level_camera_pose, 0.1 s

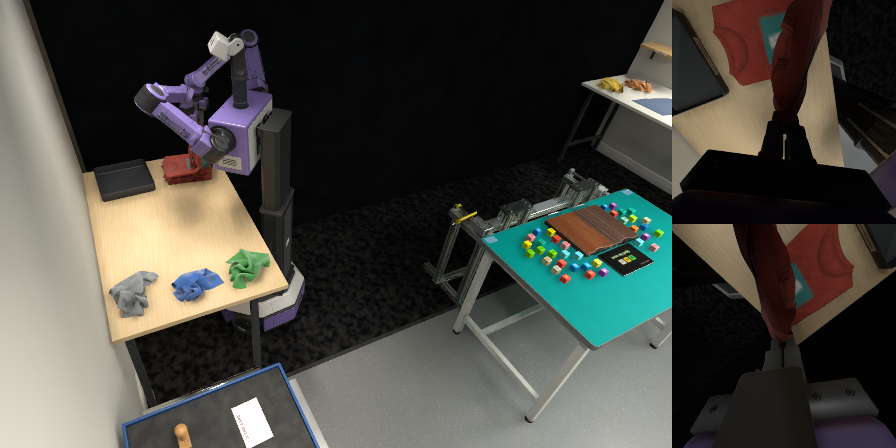R -594 1132 2045, 0 100 0, -100 0 10, 7. L -603 1131 1891, 0 100 -1, 100 0 -2, 10. Base. Camera 2219, 5 65 76, 100 -8 0
R352783761500600500400500510007 L349783723500600499600500498010 B500500500

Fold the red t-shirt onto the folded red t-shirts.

R351783762500600500400500506005 L350783724500600499600500502005
